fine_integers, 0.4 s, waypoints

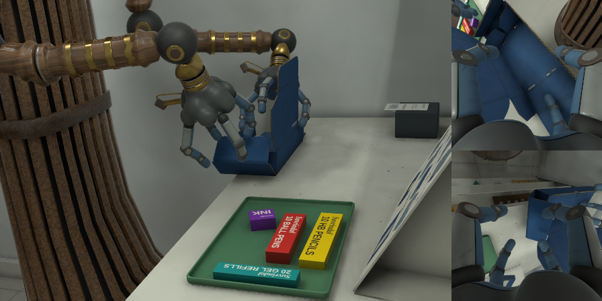R 424 -87 904, 13 45 -88, 67 62 41, 99, tips 0 -66 179, 57 0 179, 0 53 179, -54 0 179. L 447 206 871, 2 -71 -71, -100 3 -6, 152, tips 0 86 179, 85 0 179, 0 -85 179, -78 0 177. Base. Camera 837 -1153 1254, -35 89 -30, 94 34 -9
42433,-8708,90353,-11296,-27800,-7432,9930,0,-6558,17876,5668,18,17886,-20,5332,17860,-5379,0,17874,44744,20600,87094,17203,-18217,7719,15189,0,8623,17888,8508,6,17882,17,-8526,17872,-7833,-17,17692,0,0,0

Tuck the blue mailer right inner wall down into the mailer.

43049,-4937,87123,-11177,-27418,-8156,7029,0,-4563,17881,4422,18,17885,-21,4247,17866,-4275,0,17882,44349,20453,85965,17001,-17852,7932,14839,0,8470,17928,8482,6,17876,115,-8338,17875,-12922,320,16494,1,-3,3
